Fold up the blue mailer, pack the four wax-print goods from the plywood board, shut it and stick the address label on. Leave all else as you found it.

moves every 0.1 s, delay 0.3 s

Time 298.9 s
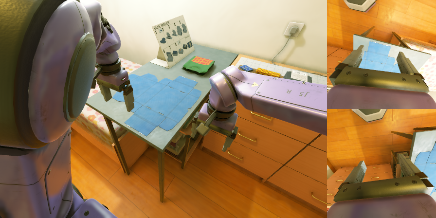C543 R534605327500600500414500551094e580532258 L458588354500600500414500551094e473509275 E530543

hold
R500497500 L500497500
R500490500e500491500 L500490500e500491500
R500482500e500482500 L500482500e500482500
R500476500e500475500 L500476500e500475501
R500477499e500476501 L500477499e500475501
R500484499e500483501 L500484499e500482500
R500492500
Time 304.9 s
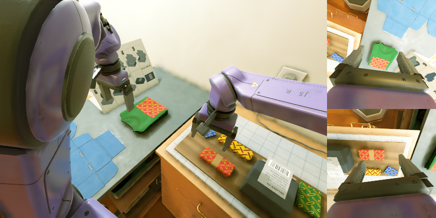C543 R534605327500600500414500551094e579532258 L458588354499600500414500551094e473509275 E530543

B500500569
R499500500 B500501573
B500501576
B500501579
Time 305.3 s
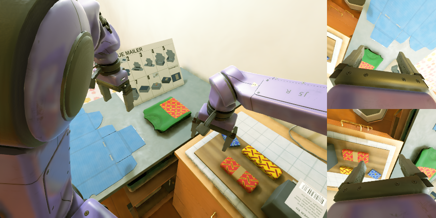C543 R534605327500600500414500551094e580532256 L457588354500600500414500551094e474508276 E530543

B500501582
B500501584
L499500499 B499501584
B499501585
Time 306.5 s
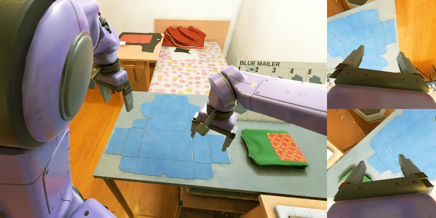C543 R534605327500600500414500551094e579532258 L457588354500600500414500551094e473508275 E530543

L501500500 B500501560
B499501554
B499501549
L501499499 B499501544
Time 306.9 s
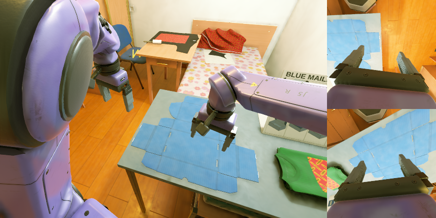C543 R534605327500600500414500551094e579532258 L457588354500600500414500551094e473508275 E530543

B500501537
R501500500 B500501530
B499501523
L502500500 B499501515
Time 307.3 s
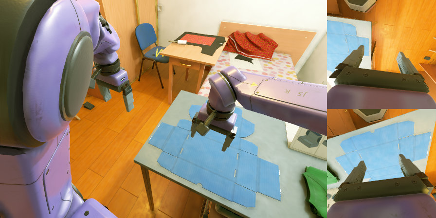C543 R534605327500600500414500551094e580532257 L457588354500600500414500551094e474508276 E530543

R501499498 B500501508
hold
R501500500 L501500501
hold
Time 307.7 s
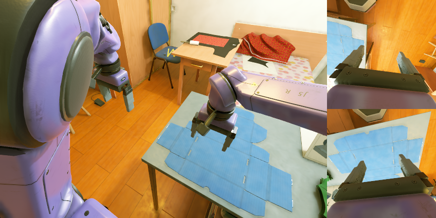C543 R534605327500600500414500551094e580532258 L458588354500600500414500551094e473509275 E530543

hold
hold
B500500500 E498501
E481507
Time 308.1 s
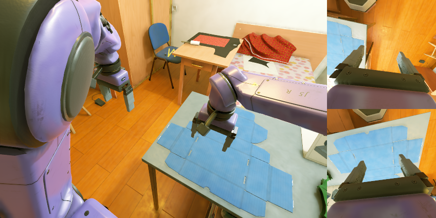C543 R534605327500600500414500551094e579532258 L458588354500600500414500551094e473509275 E530543

E451518
E420530
E401538
E403537
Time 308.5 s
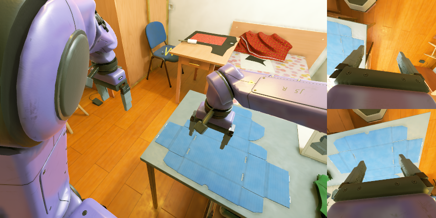C544 R528604330500600500410500544094e578532264 L449588351500600500411500545094e470508274 E526545

E427528
hold
hold
hold
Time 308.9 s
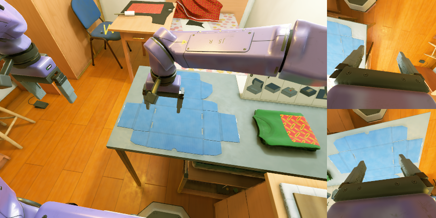C553 R488602336500600500400500506094e560529295 L408585326500600500400500507094e457506262 E504554

hold
hold
hold
hold
hold
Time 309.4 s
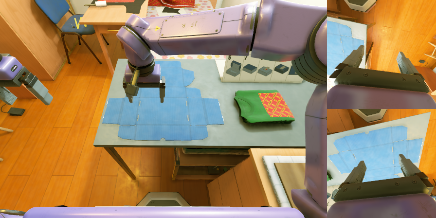C554 R482602336500600500400500500094e556529299 L402585321500600500400500500094e455506260 E500555

L502503502498501500500
L505508505495502501500e496501507
L509515509492503502500e493502513
L514523513489504503500e489503519
L519530518486506505500e486505526
L526537522485507506500e483508532
L533543526485509506500e479512537
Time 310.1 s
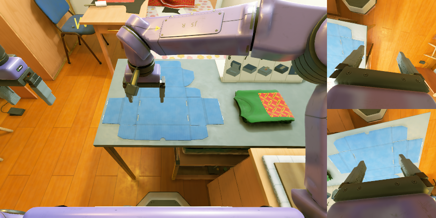C554 R482602336500600500400500500094e556529300 L404587322499600495400499502094e454506262 E500555

L541547530486510506500e476516541
L549550534488511506500e473521544
L557551537492511504500e471526546
L566551540497509502500e469531546
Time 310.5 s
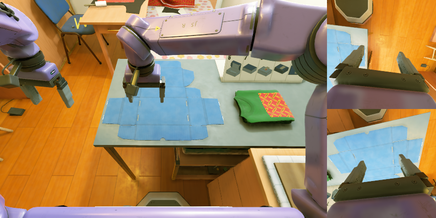C554 R482602336500600500400500500094e556529299 L412600329491597477401493512094e447510275 E500555

L573547542503506499500e467535544
L577540545508502496500e466540542
L577530548512496492500e464543539
L573521550514491489500e465547535
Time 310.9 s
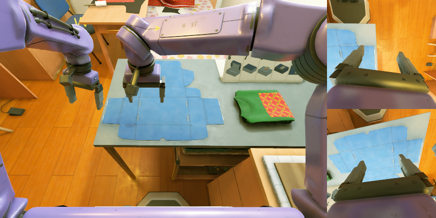C554 R482602336500600500400500500094e556529299 L431617341483594469403490524094e438519291 E500555

L567512548515488487500e467548530
L562506540513489487500e473547525
L559502529510492488500e480545521
L555499520508496489500e486543518
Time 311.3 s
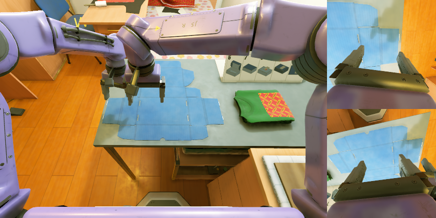C554 R482602336500600500400500500094e556529299 L452626354489597478403493521094e430530300 E500555

L550496515506497490500e491541515
L542493514506497490500e492537512
L533492514505496491500e493533508
L524491515505494491500e494529507
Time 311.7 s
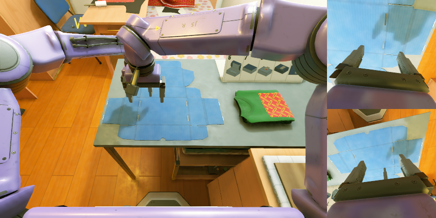C554 R482602336500600500400500500094e556529299 L474628366504599490401505512094e423548309 E500555

L516492515504493492500e494527505
L511493513503493494500e494524503
L507494511503494495500e496518503
L504496509e497513501
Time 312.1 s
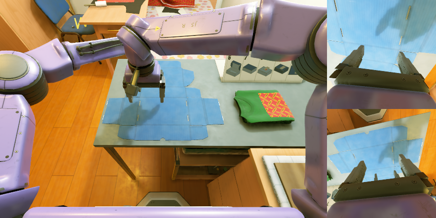C554 R482602336500600500400500500094e556529299 L484626370513599495401513508094e421556311 E500555

L502498506501497498500e498508500
hold
L500499501
hold
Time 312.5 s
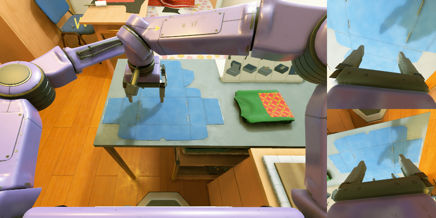C554 R482602336500600500400500500094e556529299 L487623374520598499402520501094e420563312 E500555

hold
hold
hold
R501500500
R504500501499501500500
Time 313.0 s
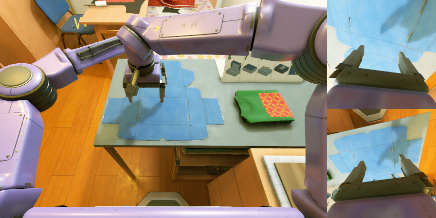C554 R482602336500600500400500500094e556529299 L487623375520598499402520500094e420563312 E500555

R509500502498503500500
R516501503497506499500
R523502505496509499500
R531504506494512498500e521507504
R538506506492514498500e527510506
R546508506490517497500e532513506
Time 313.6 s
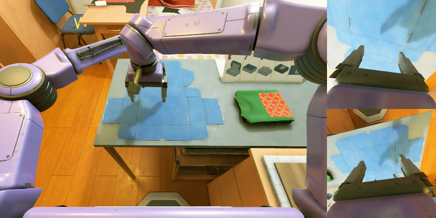C554 R486602336500600498400500504094e559529300 L487623375520598499402520500094e420563312 E500555

R553510506489519497500e536514504
R559515510490522497500e540516502
R561524524497524499500e543519501
R554532542507523502500e538520500
